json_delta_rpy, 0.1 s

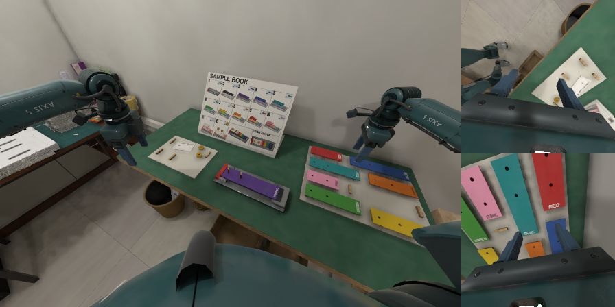R 455 -552 973, 0 0 -100, 81 -59 0, 66. L 515 224 1032, 0 0 -100, 99 -14 0, 80. Base. Camera 111 -13 1365, 72 -11 -68, -16 -99 0

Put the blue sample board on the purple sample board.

{"right": {"position": {"x": -0.1, "y": -21.1, "z": -1.0}}}
